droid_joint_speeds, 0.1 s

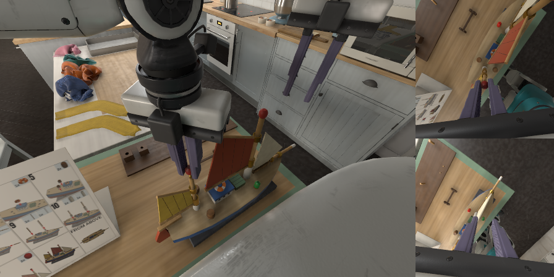R joints 148 81 -115 111 -62 115 -79, 315 -388 370, -4 10 -99, -90 -43 -1, 34. L joints 118 -4 -92 93 118 -83 46, 309 -108 299, -1 -2 -100, -76 -65 2, 16. Torso joints 408. Base. Head -32 47. Camera 138 -42 577, 58 -36 -73, -53 -85 0

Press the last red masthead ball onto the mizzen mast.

[0.00, 0.00, 0.00, 0.00, 0.00, 0.00, 0.00, 0.74, -0.01, 0.03, -0.01, 0.03, -0.01, 0.01, 0.01, 1.00, 0.000, 0.000, 0.000, 0.00, 0.00, 0.00]
